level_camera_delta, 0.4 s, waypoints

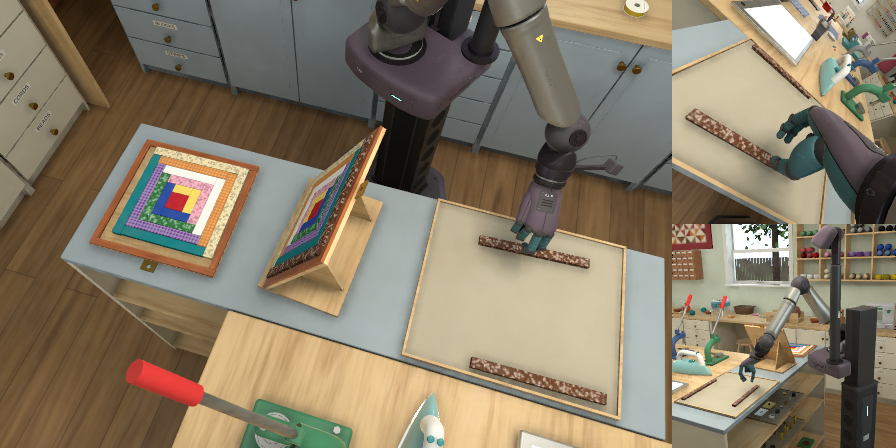R 417 927 447, 0 100 2, -23 2 -97, 28, tips 15 25 124, 24 68 125, 6 69 125, -10 40 66, -21 39 59. Base. Camera 1894, 1 89 45, 100 -1 0

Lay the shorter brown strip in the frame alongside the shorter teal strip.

R534534498499502500499t500501500r500500500l500500500 B500500500
